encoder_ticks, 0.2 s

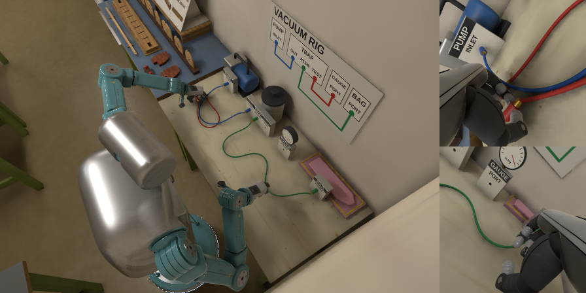R joints 30 20 -38 138 2 -107 42, 432 -127 93, 12 0 -99, 99 2 12, 14, tips 17 26 106, 17 68 108, 6 43 74. L joints 100 87 -121 103 44 -32 39, 461 512 6, 1 21 -98, -100 5 0, 4, tips 18 -33 107, 18 -59 109, 6 -44 66. Torso joints 275. Base. Camera 172 -425 1179, 19 46 -87, 88 -48 -6
2386,2280,1620,3622,2066,828,2523,14,17,26,106,17,68,108,6,43,74,3182,3035,671,3224,2552,1684,2497,4,18,-33,107,18,-59,109,6,-44,66,275,0,0,2048

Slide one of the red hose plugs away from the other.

2386,2280,1620,3622,2066,828,2523,14,17,26,106,18,68,108,6,43,73,3183,3048,674,3237,2551,1679,2492,0,18,-35,106,18,-55,107,6,-44,67,275,0,0,2048
